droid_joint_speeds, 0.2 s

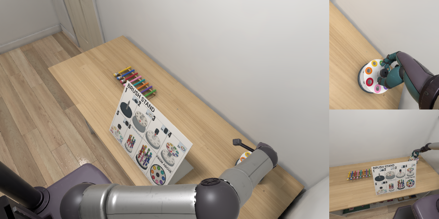R joints 46 66 41 73 -29 23 -25, 683 -175 942, -2 -1 -100, 97 25 -2, 37, tips 15 21 124, 24 73 125, 6 73 125, -10 40 66, -21 39 59. Torso joints 780. Base. Camera 114 -273 1836, 39 48 -79, 78 -63 0

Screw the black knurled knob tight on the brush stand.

[-0.10, 0.73, 0.82, -1.20, 0.01, 1.80, -2.21, 0.61, 0.000, 0.000, 0.000, 0.000, 0.000, 0.000, 0.000, 0.000, 0.000, 0.000, 0.000, 0.000, 0.000, 0.000, 0.000, 0.001, 0.000, 0.000, 0.00]
